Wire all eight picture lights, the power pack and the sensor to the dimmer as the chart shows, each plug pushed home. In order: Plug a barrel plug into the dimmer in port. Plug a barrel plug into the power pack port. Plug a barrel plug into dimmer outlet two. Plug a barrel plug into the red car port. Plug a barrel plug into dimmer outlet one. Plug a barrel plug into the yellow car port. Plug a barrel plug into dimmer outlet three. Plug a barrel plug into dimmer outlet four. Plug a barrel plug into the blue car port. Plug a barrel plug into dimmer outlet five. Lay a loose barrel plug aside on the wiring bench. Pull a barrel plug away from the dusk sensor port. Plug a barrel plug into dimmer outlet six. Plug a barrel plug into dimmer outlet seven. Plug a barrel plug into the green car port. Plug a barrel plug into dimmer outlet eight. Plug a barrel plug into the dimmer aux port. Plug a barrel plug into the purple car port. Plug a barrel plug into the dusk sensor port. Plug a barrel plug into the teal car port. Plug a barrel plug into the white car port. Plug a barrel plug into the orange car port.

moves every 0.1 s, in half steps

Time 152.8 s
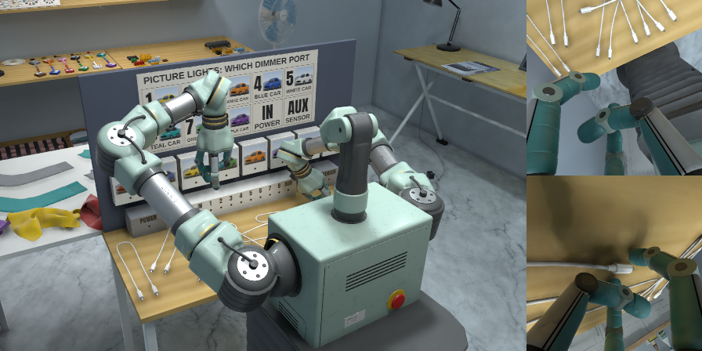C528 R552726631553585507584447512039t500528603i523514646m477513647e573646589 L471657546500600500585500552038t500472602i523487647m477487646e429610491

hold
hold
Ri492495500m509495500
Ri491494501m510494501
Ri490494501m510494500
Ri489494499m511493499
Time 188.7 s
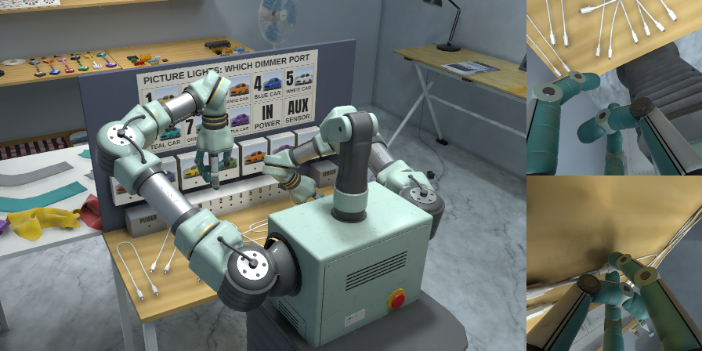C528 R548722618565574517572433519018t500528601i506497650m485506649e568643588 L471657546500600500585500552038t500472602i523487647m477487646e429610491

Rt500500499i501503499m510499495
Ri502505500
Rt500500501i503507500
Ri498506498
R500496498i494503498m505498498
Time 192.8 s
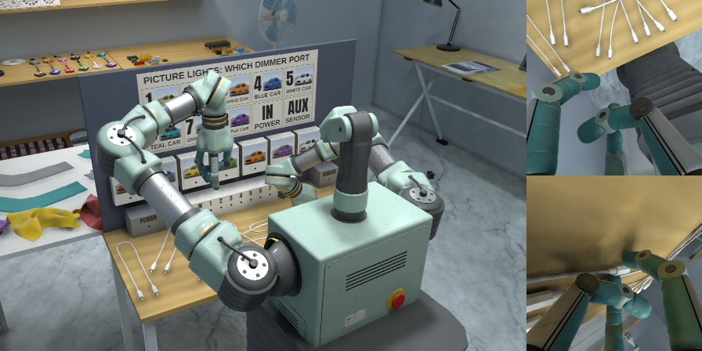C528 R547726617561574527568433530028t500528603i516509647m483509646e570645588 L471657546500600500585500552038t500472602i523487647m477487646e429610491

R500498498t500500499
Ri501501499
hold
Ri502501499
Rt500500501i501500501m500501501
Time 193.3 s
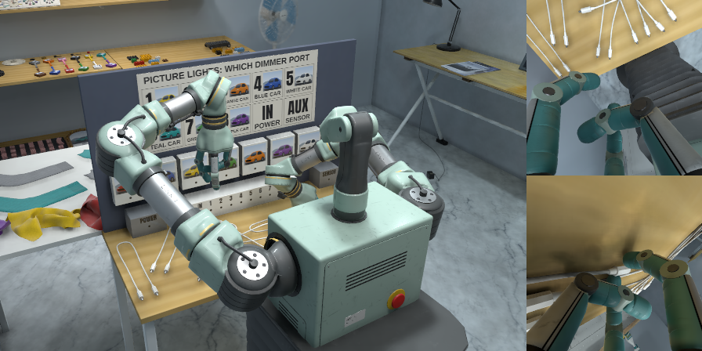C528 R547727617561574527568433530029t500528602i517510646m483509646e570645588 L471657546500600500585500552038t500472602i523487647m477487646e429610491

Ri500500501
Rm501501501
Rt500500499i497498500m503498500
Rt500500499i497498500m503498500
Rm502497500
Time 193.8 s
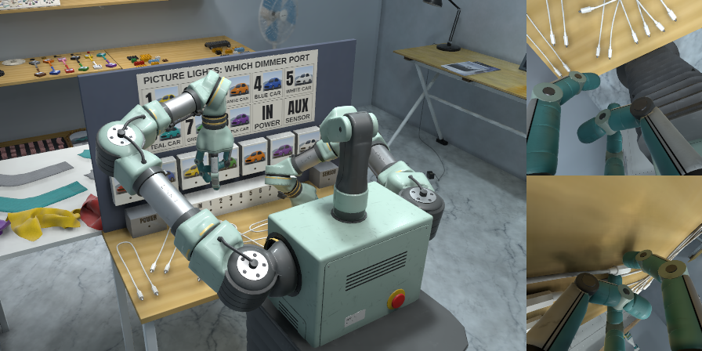C528 R547726617561574527568433530028t500529602i516510647m485510647e570645588 L471657546500600500585500552038t500472602i523487647m477487646e429610491

Ri497498500m502496500
Rt500500501i497498500
Ri497497500m501495500
hold
Rt500500499i498497500m501494500
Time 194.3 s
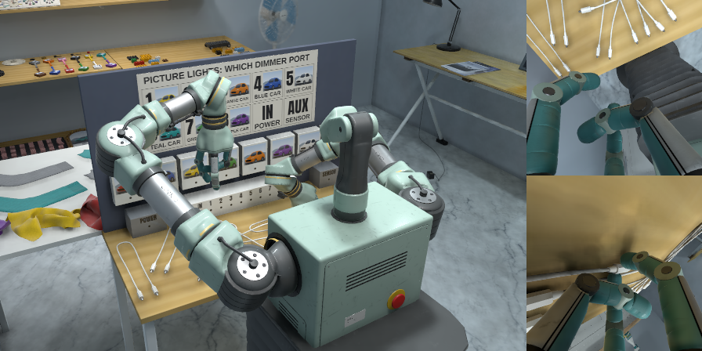C528 R547726617562574527568433529025t500529602i513508648m485509649e570645588 L471657546500600500585500552038t500472602i523487647m477487646e429610491

hold
hold
hold
hold
hold
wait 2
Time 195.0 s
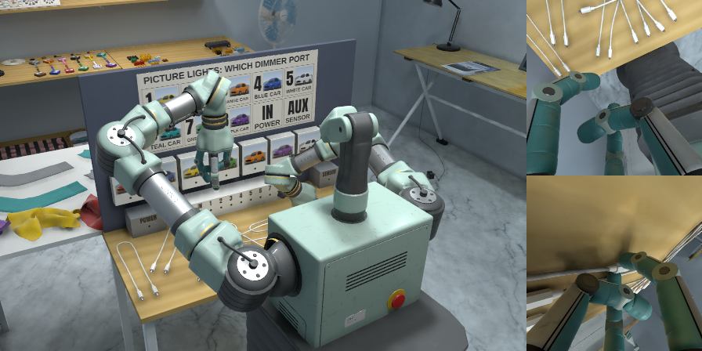C528 R547726617562574527568433529024t500529601i513508648m485508649e570645588 L470657546500600500585500552038t500472602i523487647m477487646e429610491

hold
R500500498
R500498498
hold
Rt500500501
R500498498i499499500m502496499
Ri498498500m503496499
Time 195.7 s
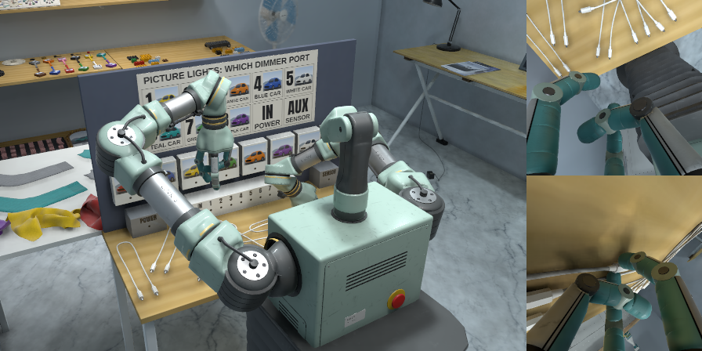C528 R547726617562574527568433530024t500529602i512507648m486508649e570645588 L471657546500600500585500552038t500472602i523487647m477487646e429610491

hold
Ri498498499
Rm503497499
hold
hold
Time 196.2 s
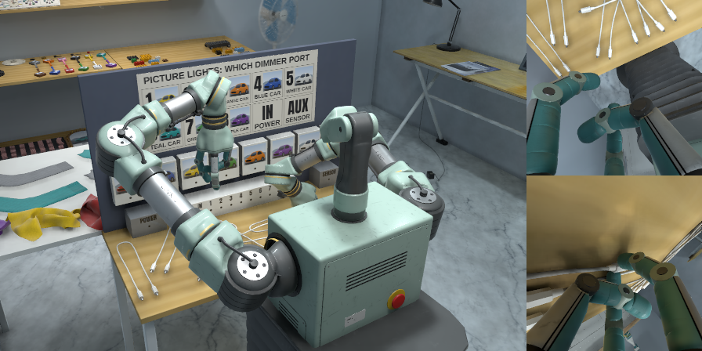C528 R547726617562574527568433530022t500529602i512506648m486507650e570645588 L471657546500600500585500552038t500472602i523487647m477487646e429610491

hold
Rt500500499m504497499
hold
Rt500499500
Rt500500501m504497498
hold
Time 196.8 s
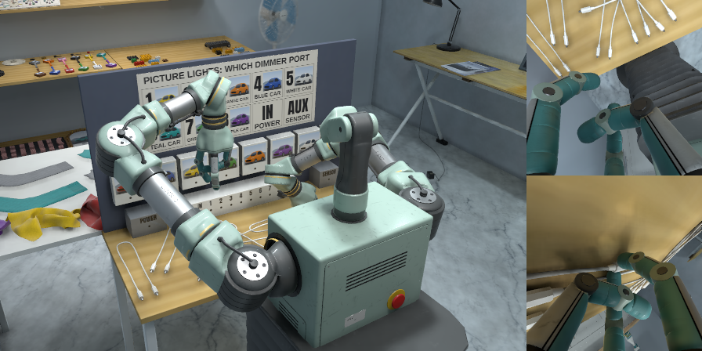C528 R547726617562574526568433530022t500528602i512506648m487507650e570645588 L470657546500600500585500552038t500472602i523487647m477487646e429610491

R502498500
Rt500500498
Rt500499499
Rt500499499m504497499
R500496498i498500500
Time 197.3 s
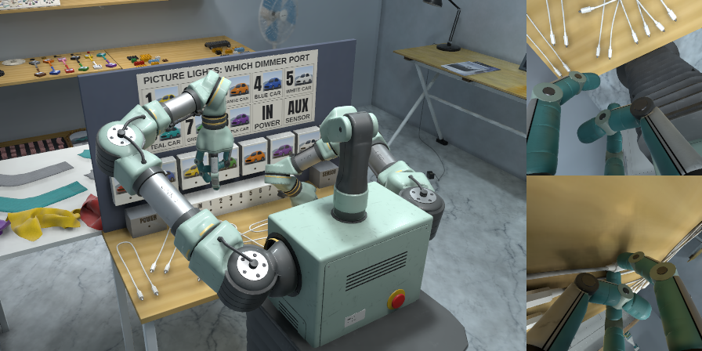C528 R547726617562574526568433530021t500528601i512505648m487507650e570645588 L470657546500600500585500552038t500472602i523487647m477487646e429610491

hold
Ri497500499m504497498
R502496499t500500498i497499499m504497498
hold
hold
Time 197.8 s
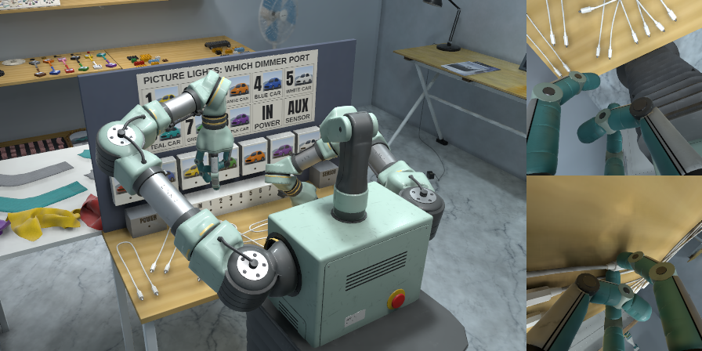C528 R547725617561574526568433530020t500528600i512505648m488505650e570644588 L471657546500600500585500552038t500472602i523487647m477487646e429610491

R500496498t500500499i497500499
hold
Rt500500501
hold
hold
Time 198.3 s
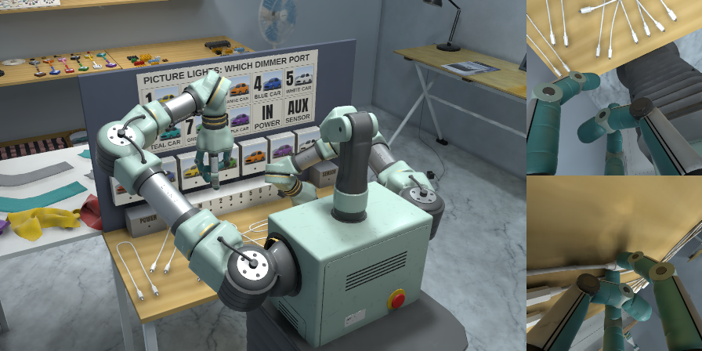C528 R547725617561574527568433530020t500528600i512505648m488505649e570644588 L471657546500600500585500552038t500472602i523487647m477487646e429610491

hold
hold
R500496498
R500494498
R500492498
R500492498
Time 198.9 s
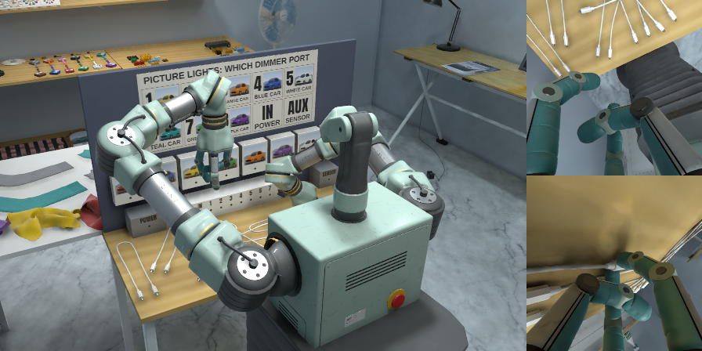C528 R547725617561574527568433530020t500528600i512505648m488504649e570644588 L471657546500600500585500552038t500472602i523487647m477487646e429610491

R500490498
R500488498
R501488496
R501488496
R501488496
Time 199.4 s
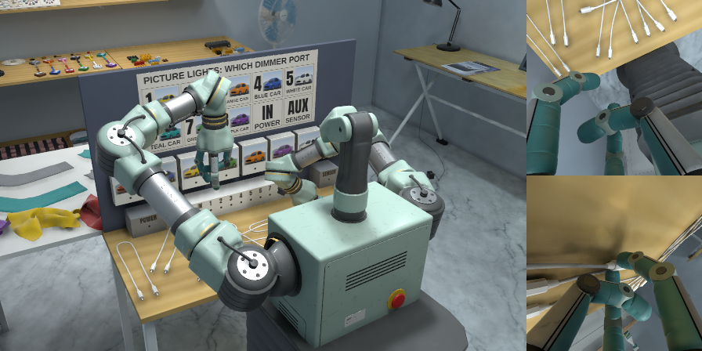C528 R547723617561574527568433530020t500528600i512505648m488504649e570642588 L471657546500600500585500552038t500472602i523487647m477487646e429610491

R500490498
R500492498
R502494499
R500494498
hold
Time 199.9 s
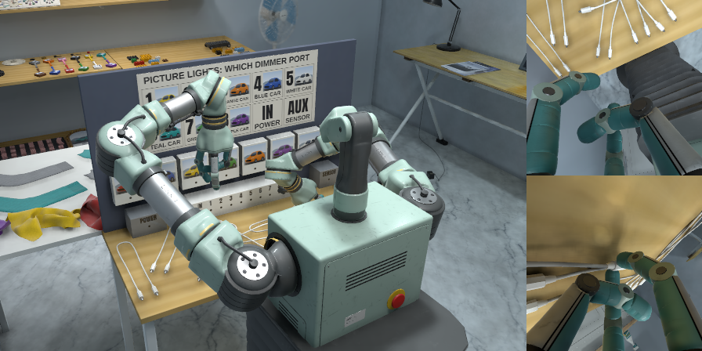C528 R547722617561574526568433530020t500528600i512505648m488504649e570641588 L471657546500600500585500552038t500472602i523487647m477487646e429610491

R500496498
hold
hold
R505488503500496500500
R510478510500490500500
R516466518500482500500
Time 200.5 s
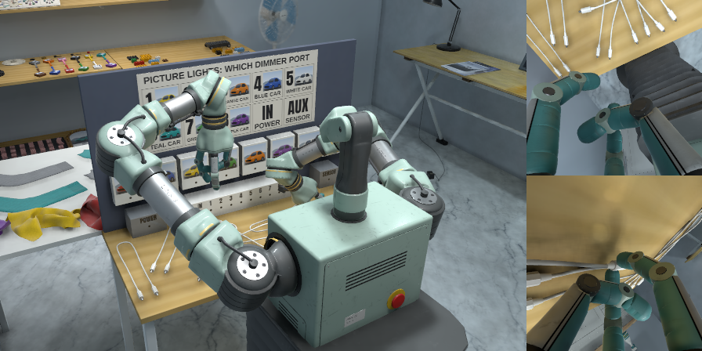C528 R548720618561574528567433531020t500528600i512505648m488504649e572640588 L470657546500600500585500552038t500472602i523487647m477487646e429610491

R519464523500476500500
R524472528500468500500
R525484533500462500500
R527494533500460500500
R525496533502458500500
